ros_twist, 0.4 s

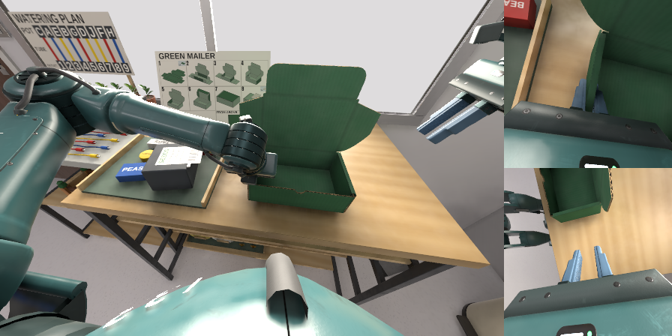R 455 -304 193, 0 42 -91, 100 -1 0, 24. L 443 52 43, 57 0 -82, -1 -100 0, 9. Base. Head 8 43. Camera 111 11 370, 72 10 -68, 14 -99 0

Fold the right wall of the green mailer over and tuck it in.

right_twist: {linear: {x: 0.000, y: 0.000, z: 0.000}, angular: {x: 0.00, y: 0.00, z: 0.00}}
right_gripper: {position: 0.024}
left_twist: {linear: {x: -0.061, y: -0.053, z: -0.028}, angular: {x: 0.01, y: 0.00, z: 0.02}}
left_gripper: {position: 0.030}
cmd_vel: {linear: {x: 0.000, y: 0.000}, angular: {z: 0.000}}
head: {pan: 0.00, tilt: 0.00}
